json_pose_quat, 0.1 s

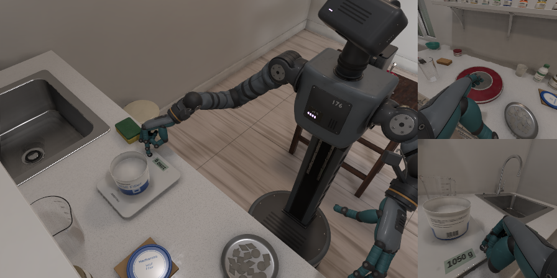R 501 -381 34, 54 18 -82, 63 -74 24, 0, tips 21 44 80, 17 48 125, 6 44 74, -10 40 67, -23 39 60. L 438 231 199, 43 -51 -74, -76 -65 0, 96, tips 15 30 112, 21 -123 113, 4 -124 114, -13 -124 111, -29 -119 91. Camera 825 220 822, -48 -47 -74, -70 71 0
{"right": {"position": [0.501, -0.381, 0.034], "rotation": [0.017, 0.885, 0.359, 0.296], "gripper": 0.000, "thumb": [0.021, 0.044, 0.080], "index": [0.017, 0.048, 0.125], "middle": [0.006, 0.044, 0.074], "ring": [-0.010, 0.040, 0.067], "little": [-0.023, 0.039, 0.060]}, "left": {"position": [0.438, 0.231, 0.199], "rotation": [0.151, 0.849, -0.389, 0.324], "gripper": 0.096, "thumb": [0.015, 0.030, 0.112], "index": [0.021, -0.123, 0.113], "middle": [0.004, -0.124, 0.114], "ring": [-0.013, -0.124, 0.111], "little": [-0.029, -0.119, 0.091]}}

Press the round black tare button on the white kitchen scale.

{"right": {"position": [0.500, -0.381, 0.023], "rotation": [0.017, 0.885, 0.358, 0.297], "middle": [0.006, 0.044, 0.075], "ring": [-0.010, 0.040, 0.066]}, "left": {"position": [0.438, 0.232, 0.199], "index": [0.021, -0.122, 0.113], "middle": [0.004, -0.124, 0.115], "little": [-0.029, -0.119, 0.090]}}
